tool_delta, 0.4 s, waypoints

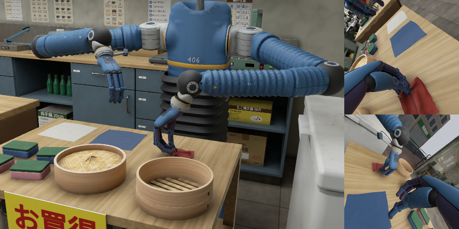R -196 317 1201, 4 100 -8, 45 -9 -89, 39, tips 15 14 144, 23 69 142, 6 68 142, -10 69 138. L 17 454 1078, 22 97 -1, 97 -22 -5, 0, tips 15 -37 144, 23 -49 141, 6 -50 141, -10 -47 138. Camera 1229, 1 30 96, 100 -3 0

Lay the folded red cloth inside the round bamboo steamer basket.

R500499500501500501500t500500500i500500500m500500500r500501500 L500535451482500500500t501491499i499507499m499504500r500503500
